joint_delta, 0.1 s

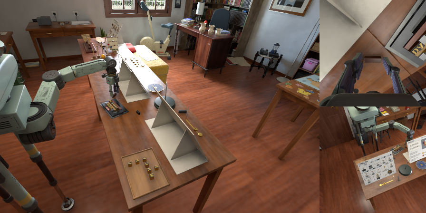R joints -85 98 86 76 -96 -95 53, 639 441 34, 0 0 -100, -70 -71 0, 55. Torso joints 555. Base. Camera 457 -680 746, 37 71 -60, 90 -42 6

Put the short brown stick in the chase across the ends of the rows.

R500497501503502502498500 B500500500
